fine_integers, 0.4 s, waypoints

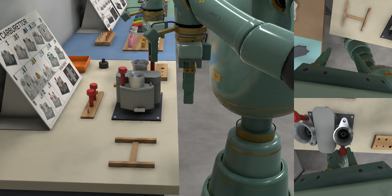R 308 -151 151, -1 0 -100, 0 -100 0, 24. L 324 247 194, 0 0 -100, -28 -96 0, 72. Base. Camera 590 1008 529, -20 -89 -40, -98 22 -1
30836,-15105,15068,31398,7,-91,2352,32416,24653,19352,-31091,4439,21,7178,0,0,0

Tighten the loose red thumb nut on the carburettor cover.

31083,-15236,15050,28353,-13437,-27,1716,32472,24589,19341,-31082,4434,33,7178,10,-3,-1
